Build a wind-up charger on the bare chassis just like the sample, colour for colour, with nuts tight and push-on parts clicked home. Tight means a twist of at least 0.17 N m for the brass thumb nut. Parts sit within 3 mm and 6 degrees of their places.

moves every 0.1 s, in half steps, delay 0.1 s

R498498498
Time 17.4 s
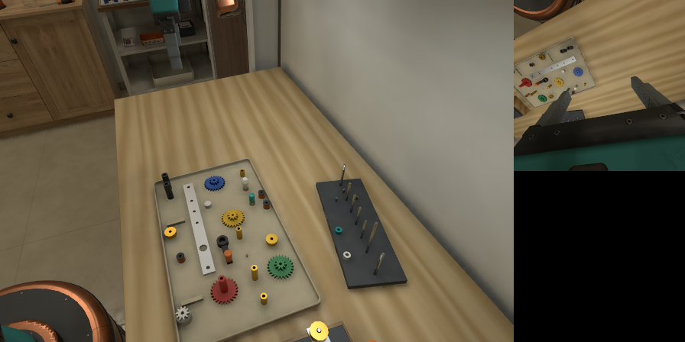C543 R455573420500600500482500598110

E508510
E529535
E556568
E580596
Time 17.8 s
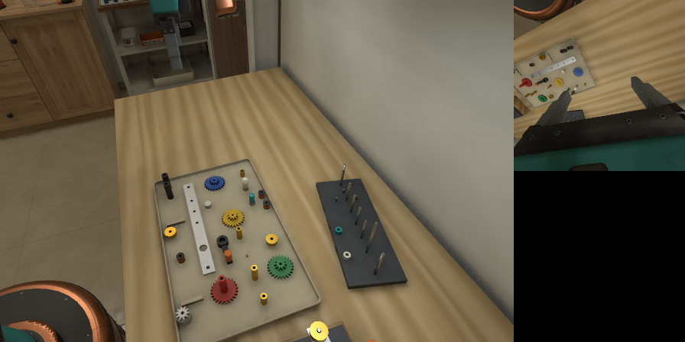C543 R455574420500600500482500598110

E590608
E583600
E559572
hold
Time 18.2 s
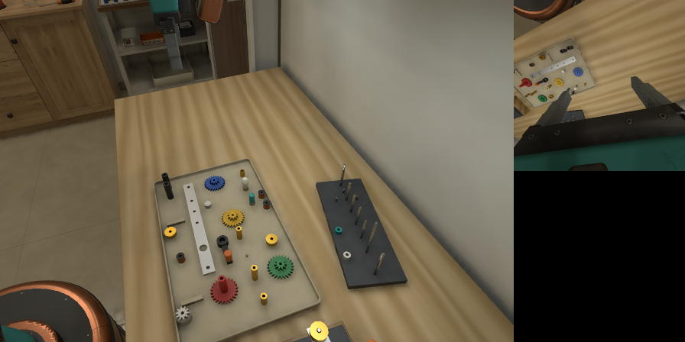C543 R455574420500600500482500598110

hold
hold
hold
hold
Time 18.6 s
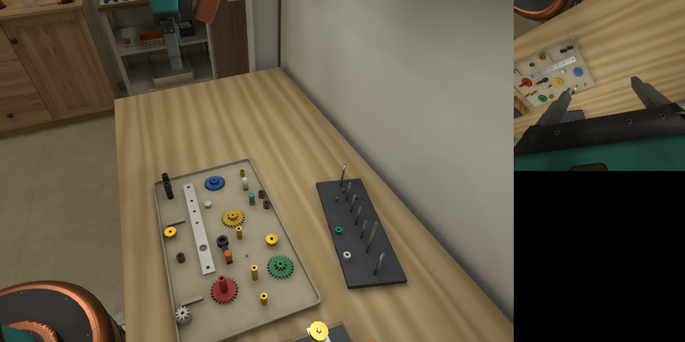C543 R455574420500600500482500598110

hold
R499494496
R499488486
R499484471
R498494443500496500500
R499514416500494500478
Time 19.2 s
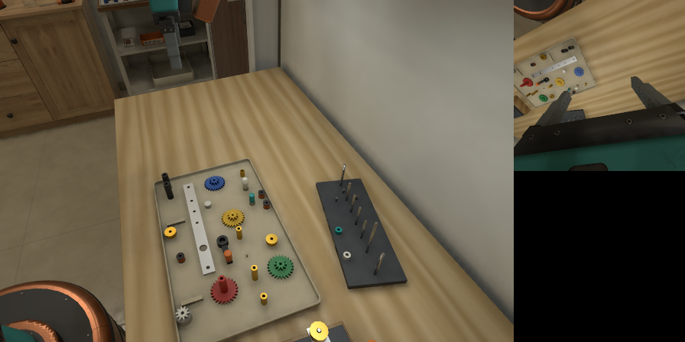C543 R455573419500600500482500598110

R498540394500490500500
R499560384500488500460
R501570380500486500466
R503576378500486500461
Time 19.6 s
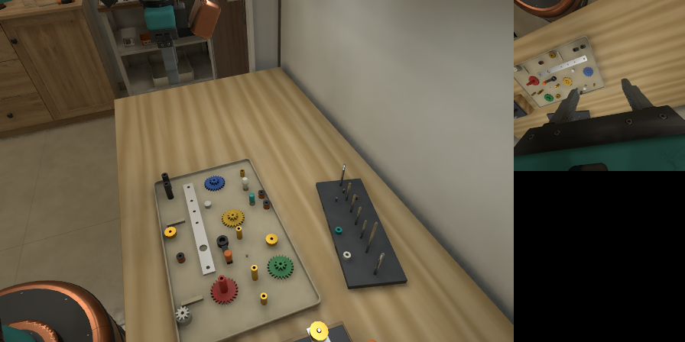C543 R455577404499600500477500597067

R506580378500484500500
R504582379501484498491
R500584379501484498500
R497582377499486497500
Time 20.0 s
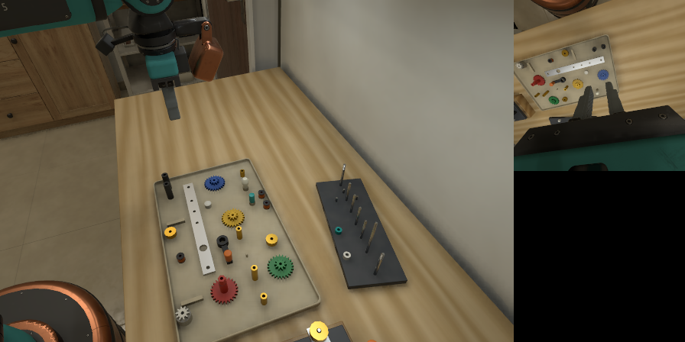C543 R456590385499600501469499595024

R498582377498486499500
R502582377498486499500
R505584382500484500500
R503588387500484500500
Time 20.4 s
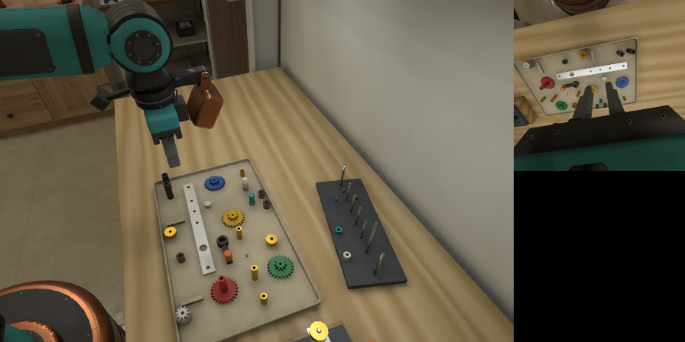C543 R456604366499600501462499592024

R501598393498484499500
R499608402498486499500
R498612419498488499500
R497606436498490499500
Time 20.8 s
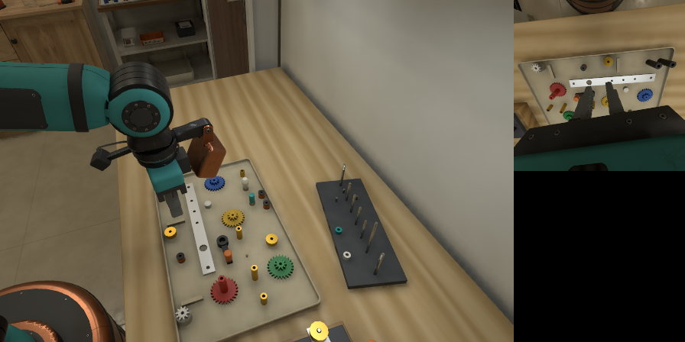C543 R457622347499600501453499588024

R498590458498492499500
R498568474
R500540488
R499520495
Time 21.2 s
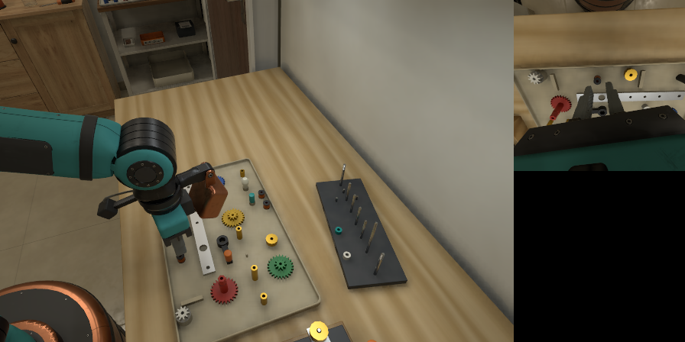C543 R457636340499600500450499586024

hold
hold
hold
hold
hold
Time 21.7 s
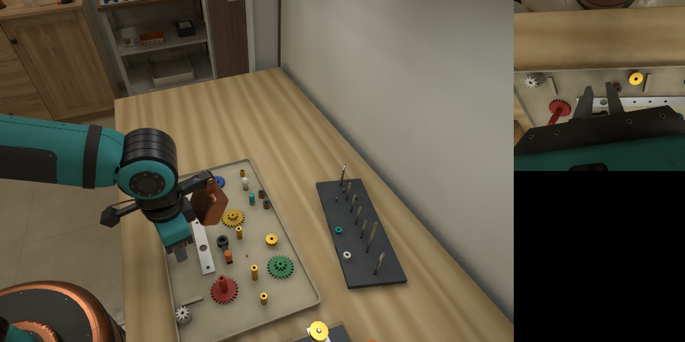C543 R457638340499600500449500586024

hold
R497496501
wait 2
R497492501500506500500
R496486502501512498500
R496482507501522498500
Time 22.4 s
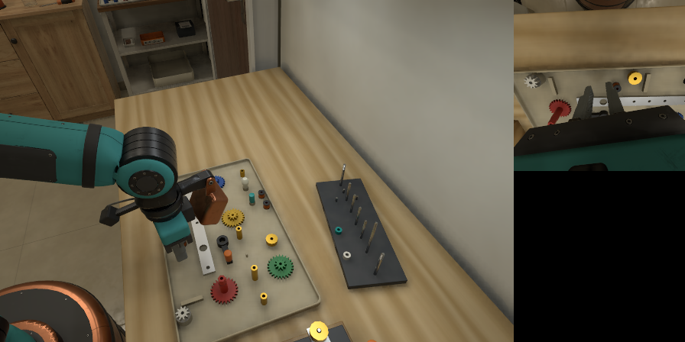C543 R457637340499600500451500587024

R495482513500532500500
R496486521500540500500
R495490526500546500500
R495496528500548500500
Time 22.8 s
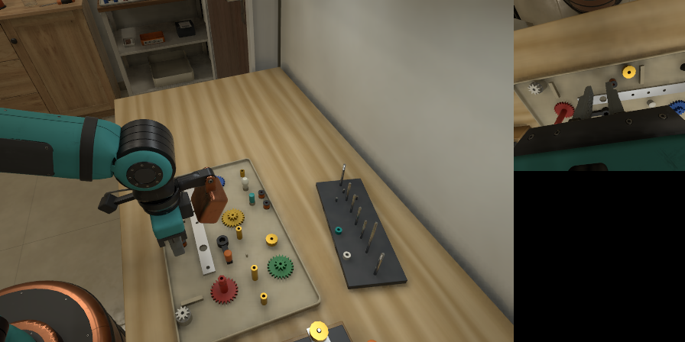C543 R456635343500600500470500595024

R495498528500550500500
R496502526500548500500
R496506522500544500500
R494510518500536500500
